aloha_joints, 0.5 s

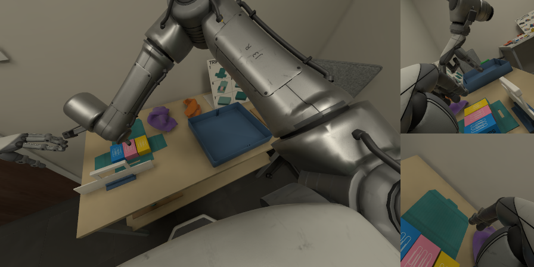R joints 114 16 -108 108 65 -68 117, 573 142 156, 2 -13 -99, 100 9 1, 104, tips 8 -15 131, 25 122 131, 7 124 134, -11 47 60. L joints 32 71 -21 80 141 -89 -72, 547 400 151, -12 -50 -86, -10 86 -49, 104, tips 9 10 133, 25 -112 135, 6 -112 136, -11 -113 131. Torso joints 674. Base. Camera 127 -25 587, 59 -23 -78, -36 -93 0
[0.561, 1.236, -0.373, 1.403, 2.464, -1.545, -1.253, 1.00, 0.009, 0.010, 0.133, 0.025, -0.112, 0.135, 0.006, -0.112, 0.136, -0.011, -0.113, 0.131, 1.986, 0.286, -1.891, 1.885, 1.132, -1.190, 2.042, 1.00, 0.008, -0.015, 0.131, 0.025, 0.122, 0.131, 0.007, 0.124, 0.134, -0.011, 0.047, 0.060, 0.674, 0.000, 0.000, 0.000]

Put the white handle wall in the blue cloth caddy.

[0.562, 1.235, -0.373, 1.403, 2.462, -1.544, -1.253, 1.00, 0.009, 0.010, 0.133, 0.025, -0.112, 0.135, 0.006, -0.112, 0.135, -0.011, -0.113, 0.131, 2.044, 0.140, -1.769, 1.951, 1.186, -1.284, 2.264, 1.00, 0.008, -0.016, 0.132, 0.025, 0.122, 0.131, 0.007, 0.124, 0.134, -0.011, 0.047, 0.060, 0.675, 0.000, 0.000, -0.001]
